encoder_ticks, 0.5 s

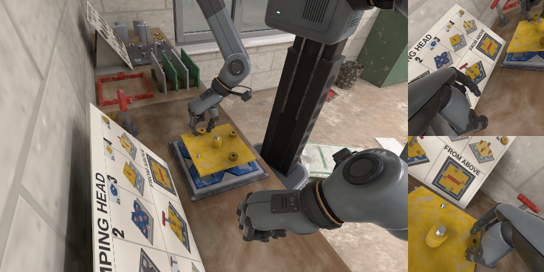R joints 99 27 -123 107 54 -66 144, 536 -11 861, 0 0 -100, 89 -45 0, 14, tips 18 25 123, 25 67 125, 6 45 64, -14 43 57. L joints 69 57 -101 42 -21 52 95, 687 327 915, 0 0 -100, -57 82 0, 24, tips 17 -19 124, 26 -74 125, 6 -44 75, -13 -41 66. Torso joints 697. Camera 907 401 1324, -51 -55 -66, -75 66 2
3172,2353,643,3260,2660,1298,3683,14,18,25,123,25,67,125,6,45,64,-14,43,57,2839,2698,903,2529,1806,2642,3124,24,17,-19,124,26,-74,125,6,-44,75,-13,-41,66,697

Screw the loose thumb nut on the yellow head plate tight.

3124,2539,578,3245,2197,1779,3281,18,17,23,123,25,70,125,6,44,70,-14,40,64,2838,2697,903,2528,1807,2642,3123,24,17,-19,124,26,-74,125,6,-44,75,-13,-41,66,697
